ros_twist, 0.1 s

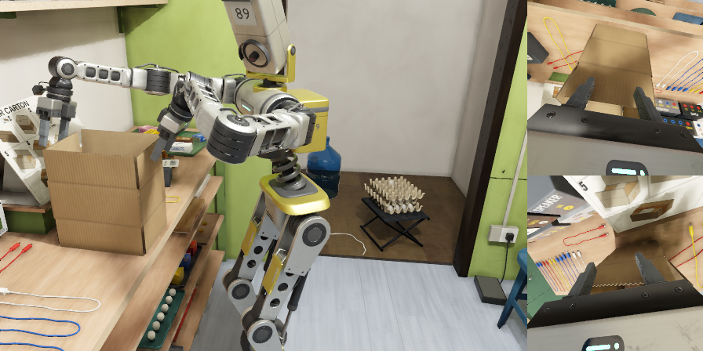R 660 -98 281, 26 16 -95, -50 -82 -28, 70. L 380 74 279, 42 -25 -87, 51 86 0, 70. Base. Camera 510 1222 675, -32 -87 -38, -94 34 1

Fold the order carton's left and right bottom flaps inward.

right_twist: {linear: {x: -0.050, y: 0.030, z: -0.013}, angular: {x: 0.00, y: 0.00, z: 0.00}}
right_gripper: {position: 0.070}
left_twist: {linear: {x: 0.042, y: -0.028, z: -0.001}, angular: {x: 0.00, y: 0.00, z: 0.00}}
left_gripper: {position: 0.070}
cmd_vel: {linear: {x: 0.000, y: 0.000}, angular: {z: 0.00}}
